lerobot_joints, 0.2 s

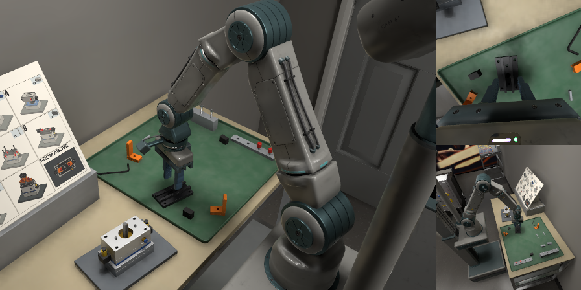R joints 11 29 2 121 -2 30 -81, 478 -65 64, 0 0 -100, 96 -29 0, 41. Torso joints 505. Base. Camera -101 662 922, 41 -67 -62, -81 -58 8
{"j1.pos": 11.0, "j2.pos": 28.6, "j3.pos": 2.4, "j4.pos": 121.3, "j5.pos": -2.0, "j6.pos": 30.1, "j7.pos": -80.5, "grip.pos": 37, "t1.pos": 505.4, "forward.pos": 0.0, "left.pos": 0.0, "turn_left.pos": 0.0}

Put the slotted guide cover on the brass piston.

{"j1.pos": 11.0, "j2.pos": 29.4, "j3.pos": 2.4, "j4.pos": 121.5, "j5.pos": -2.1, "j6.pos": 29.1, "j7.pos": -80.6, "grip.pos": 37, "t1.pos": 505.4, "forward.pos": -0.1, "left.pos": 0.0, "turn_left.pos": 0.0}
